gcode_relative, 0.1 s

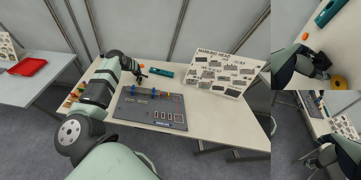R 322 -484 183, 0 0 -100, 57 82 0, 51, tips 12 8 104, 20 71 105, 5 71 105, -8 34 56. L 625 435 15, 0 0 -100, -88 -48 0, 40, tips 13 1 105, 13 -67 106, 5 -37 62, -8 -34 56. Base. Head 40 52. Camera 112 48 653, 47 40 -79, 64 -76 0

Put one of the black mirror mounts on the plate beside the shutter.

T1 G91 G1 X0.0 Y0.0 Z0.0 A0.0 B0.0 C0.0 S51.1
T2 G91 G1 X0.0 Y0.0 Z0.0 A0.0 B0.0 C0.0 S38.8
T2 M100 (index) 0.0 1.8 0.0
